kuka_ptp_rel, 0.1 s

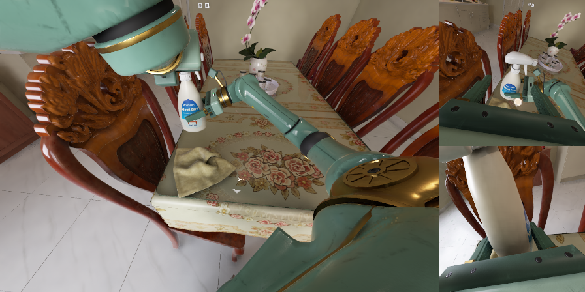R joints 47 52 -16 99 115 -70 -16, 610 -269 202, 55 72 -42, 79 -61 0, 70. L joints 143 -4 -97 96 -138 71 -109, 508 -193 393, 78 -46 -42, -50 -86 0, 85. Torso joints 232. Camera 177 -52 489, 56 -45 -70, -63 -77 0

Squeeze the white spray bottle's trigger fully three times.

R: PTP_REL {A1 -0.09, A2 -0.69, A3 0.68, A4 -3.80, A5 -0.12, A6 0.31, A7 -2.72}
R: GRIP(59.8)
